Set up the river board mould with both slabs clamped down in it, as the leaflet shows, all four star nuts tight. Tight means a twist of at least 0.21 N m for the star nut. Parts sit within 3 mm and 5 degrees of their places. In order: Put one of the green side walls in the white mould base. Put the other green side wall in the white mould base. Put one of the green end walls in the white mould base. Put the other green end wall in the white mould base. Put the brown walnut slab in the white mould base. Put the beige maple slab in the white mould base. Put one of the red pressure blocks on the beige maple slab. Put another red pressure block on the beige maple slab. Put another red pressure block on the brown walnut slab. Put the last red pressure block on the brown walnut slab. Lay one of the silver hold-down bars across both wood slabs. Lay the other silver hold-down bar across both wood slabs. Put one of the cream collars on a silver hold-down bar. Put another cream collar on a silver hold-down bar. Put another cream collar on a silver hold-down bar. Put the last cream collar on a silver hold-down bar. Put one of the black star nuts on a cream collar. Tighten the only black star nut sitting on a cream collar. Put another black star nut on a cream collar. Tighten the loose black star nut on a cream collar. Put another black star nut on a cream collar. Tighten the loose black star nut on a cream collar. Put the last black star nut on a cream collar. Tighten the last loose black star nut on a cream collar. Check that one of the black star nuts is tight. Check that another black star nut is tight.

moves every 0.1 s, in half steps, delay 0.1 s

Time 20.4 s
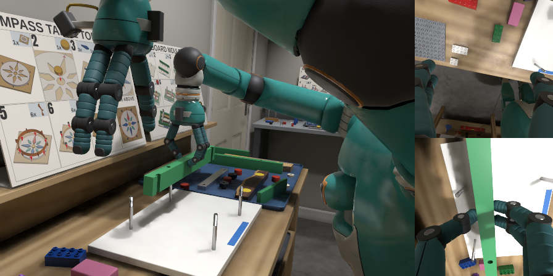C511 R488554453501600500591500459016t500486642i512518645m488519645e535511512 L477518352500600500521500598126t500575645i512426647m488426647e524492305

R459506442499494503500e471496439
R470506455498496501500
R481504472
R489500483
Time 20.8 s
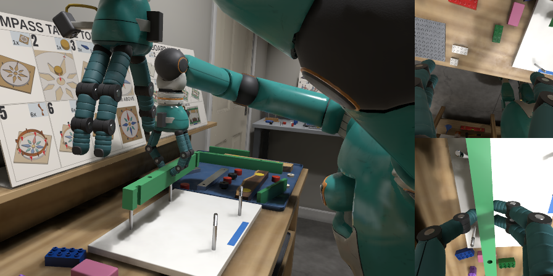C511 R480556442500600500593500463016t500485643i512518645m488518645e528511498 L477518352500600500521500598126t500575645i512426647m488426647e524493305

R495500494
hold
hold
hold
R496498502
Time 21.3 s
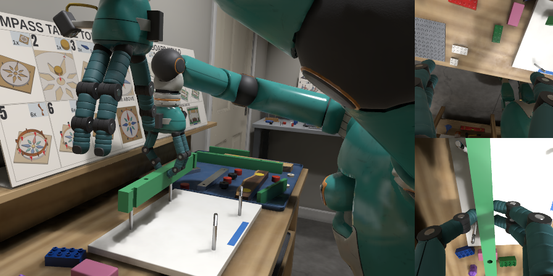C511 R479556440500600500593500463016t500485643i512518645m488518645e527511496 L477518352500600500521500598126t500575645i512426647m488426647e524493305

R492498502
R487498505
R480500508499502498500
R476500510499504498500
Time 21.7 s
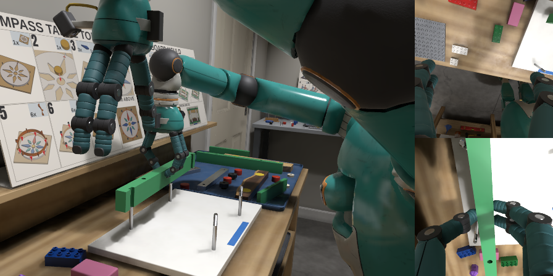C511 R477556441500600500593500463016t500485643i512518645m488518645e527511495 L477518352500600500521500598126t500575645i512426647m488426647e524493305

R476500510499504498500
R481500507
R488500504500502500500
hold
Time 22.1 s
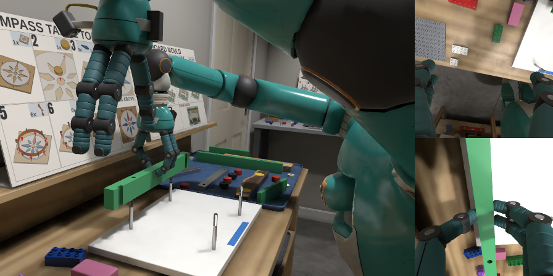C511 R472556443502600499592498460016t500485643i512518645m488518645e526512493 L476518352500600500521500598126t500575645i512426647m488426647e524493305

hold
hold
hold
R498500501499502498500
hold
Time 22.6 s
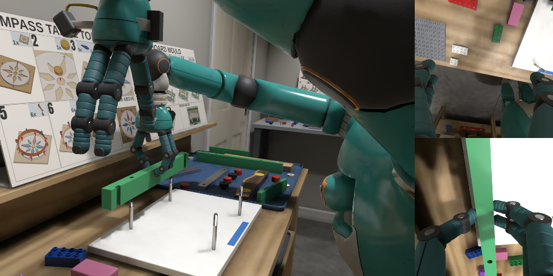C511 R472556443501600499592498460016t500485643i512518645m488518645e526512492 L477518352500600500521500598126t500575645i512426647m488426647e524493305

R501502502
R503504501
R500504500
R500504500
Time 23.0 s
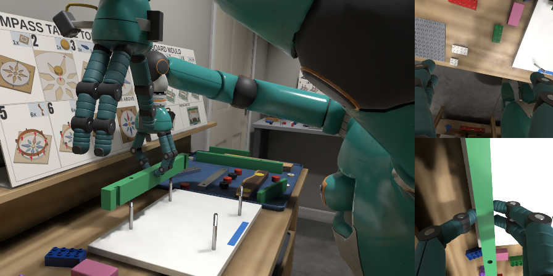C511 R472557443502600499591497459016t500485643i512518645m488518645e526513492 L477518352500600500521500598126t500575645i512426647m488426647e524493305

R500506500
R500506500
R500504500
R500502500
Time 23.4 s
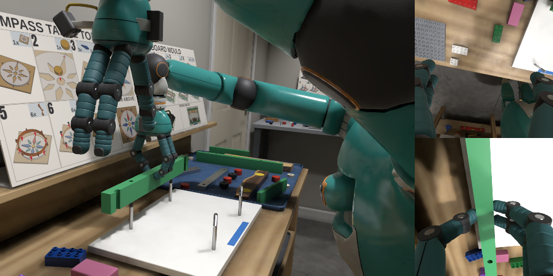C511 R471559443502600499591497459016t500485643i512517645m488518645e525513493 L477518352500600500521500598126t500575645i512426647m488426647e524493305

R500502500
R500502500
hold
hold
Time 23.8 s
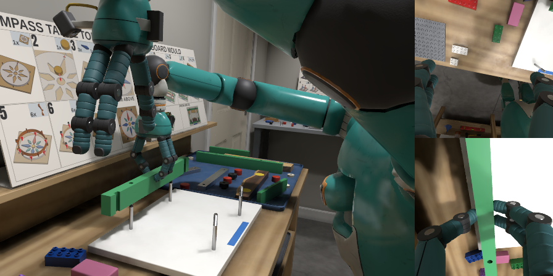C511 R471560443502600499591497459016t500485643i512517645m488518645e525514493 L477518352500600500521500598126t500575645i512426647m488426647e524493305

hold
R500500500
hold
R499502498
R499504498
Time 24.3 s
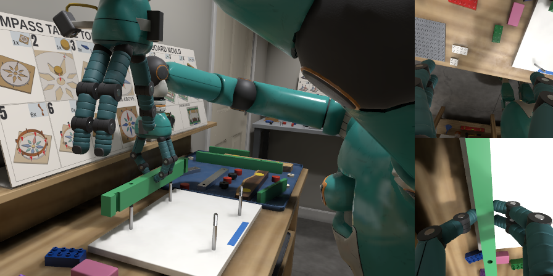C511 R471560443502600499591497459016t500485643i512517645m488518645e525514493 L477518352500600500521500598126t500575645i512426647m488426647e524493305

R500506500
R500508500
R500510500
R500510500
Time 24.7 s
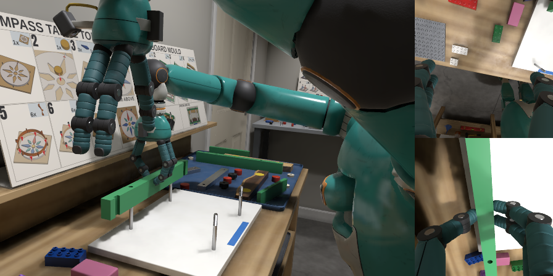C511 R471562443502600499591497459016t500485643i512517645m488518645e525515493 L477518352500600500521500598126t500575645i512426647m488426647e524493305

R500508500
R500510500
R500514500
R500498500
hold
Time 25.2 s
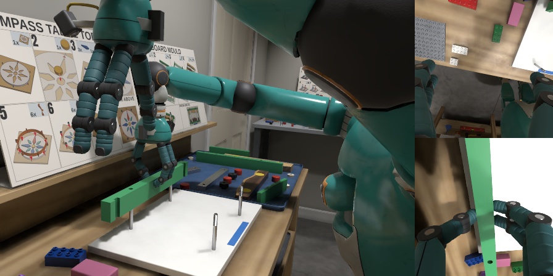C511 R471563443502600499591498459016t500485643i512517645m488518645e525516493 L477518352500600500521500598126t500575645i512426647m488426647e524493305

hold
hold
hold
hold
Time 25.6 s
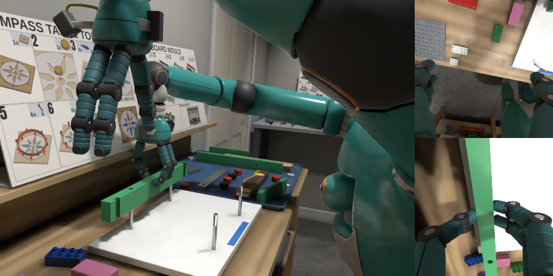C511 R471563443502600499591497459016t500485643i512517645m488518645e525516493 L477518352500600500521500598126t500575645i512426647m488426647e524493305

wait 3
R500500500
R502502499
hold
R500504500
R500506500
R502510499
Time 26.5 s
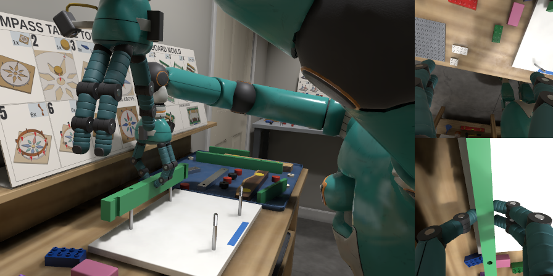C511 R471563443502600499591497459016t500485643i512518645m488518645e525516493 L477518352500600500521500598126t500575645i512426647m488426647e524493305

R501510497
R499514498500500500500
R499498498
hold
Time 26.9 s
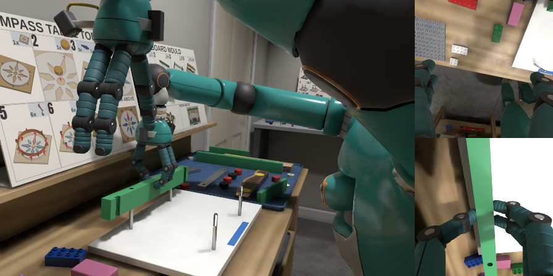C511 R472564443502600498591498459016t500485643i512517645m488518645e525517494 L477518352500600500521500598126t500575645i512426647m488426647e524493305

hold
hold
hold
hold
hold
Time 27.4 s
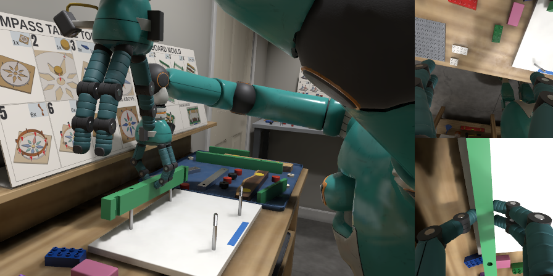C511 R472564443502600498591497459016t500485643i512517645m488518645e525517494 L477518352500600500521500598126t500575645i512426647m488426647e524493305

R499496498
R499496498503498501500
hold
R499496498500500500500
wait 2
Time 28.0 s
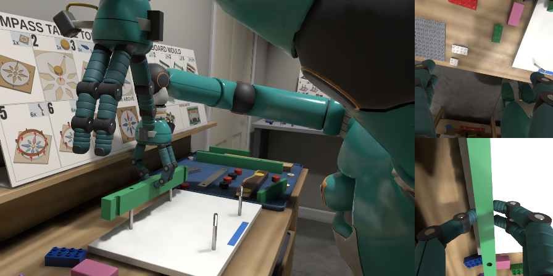C511 R472564443502600499591498459016t500485643i512517645m488518645e525517493 L477518352500600500521500598126t500575645i512426647m488426647e524493305

hold
R502496499502500499500
R501496497504500500500
R499496498
R500494500504498498500
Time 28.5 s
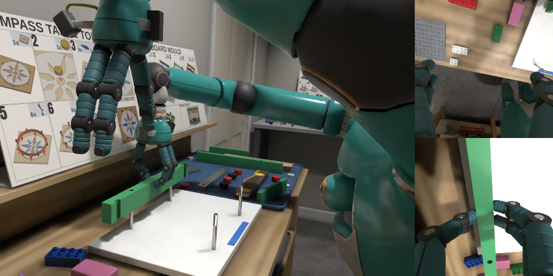C511 R472564443502600500591498459016t500485643i512517645m488518645e525516493 L477518352500600500521500598126t500575645i512426647m488426647e524493305

hold
R500496500502500499500
R500496500502500499500
R499496498504500498500
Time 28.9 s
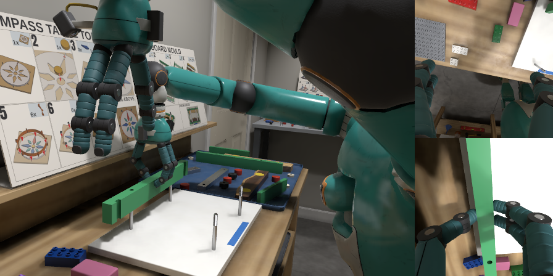C511 R472563443503600502592498460016t500485643i512517645m488518645e525516491 L477518352500600500521500598126t500575645i512426647m488426647e524493305

hold
hold
hold
hold
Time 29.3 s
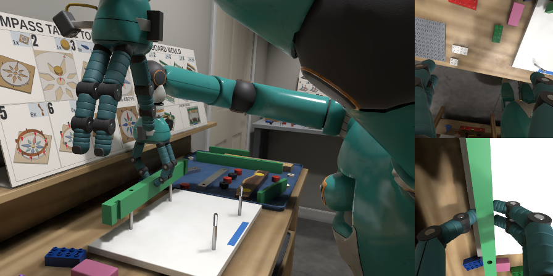C511 R471563443504600504592498460016t500485643i512517645m488518645e524515490 L477518352500600500521500598126t500575645i512426647m488426647e524493305

hold
R500500500498502501500
R500500500496502502500
hold
hold
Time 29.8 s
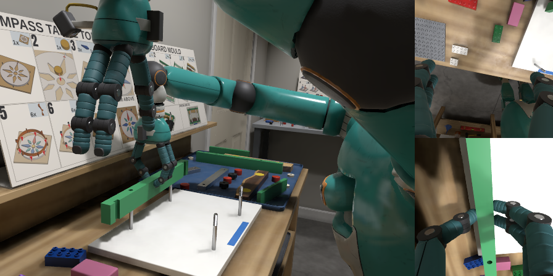C511 R471563443503600502591498459016t500485643i512517645m488518645e525516491 L477518352500600500521500598126t500575645i512426647m488426647e524493305

hold
R503500501
hold
R500500500498500501500
R500500500
